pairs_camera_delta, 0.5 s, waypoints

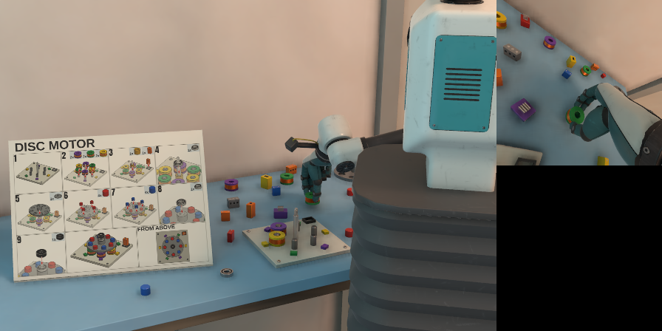R 165 72 1932, 0 94 35, -24 -34 91, 29, tips 15 25 124, 23 70 125, 6 70 125, -10 40 58, -21 40 53. Base. Camera 781, -1 -94 -35

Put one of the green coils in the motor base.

position x=-34 y=-40 z=-71 rotation rx=+0.0 ry=-13.9 rz=-4.9 grip=-15 thumb thumb_x=+1 thumb_y=+15 thumb_z=-4 index index_x=-1 index_y=-7 index_z=-2 middle middle_x=+0 middle_y=-7 middle_z=-2 ring ring_x=+0 ring_y=+2 ring_z=-3 little little_x=+0 little_y=+2 little_z=-2 | base forward=+0 left=+0 turn_left=+0.0
